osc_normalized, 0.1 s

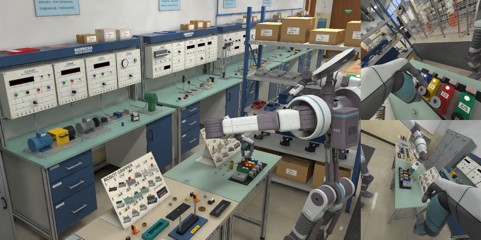R 597 -401 384, 0 0 -100, 17 99 0, 22, tips 24 29 133, 25 88 135, 9 54 92. L 535 114 114, 0 0 -100, 11 99 0, 0, tips 5 -43 153, 39 -70 156, 9 -55 87. Base. Camera -1105 1653 1169, 81 -49 -34, -52 -86 0

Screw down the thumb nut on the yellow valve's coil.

[0.000, 0.000, 0.000, 0.000, 0.000, 0.000, 0.63, 0.000, 0.000, 0.000, 0.000, 0.000, 0.000, 0.000, 0.000, 0.000, 0.000, 0.000, 0.000, 0.000, 0.000, 0.000, 0.93, 0.014, 0.014, 0.000, -0.015, -0.020, 0.001, 0.000, 0.000, 0.000, 0.000, 0.000, 0.000]
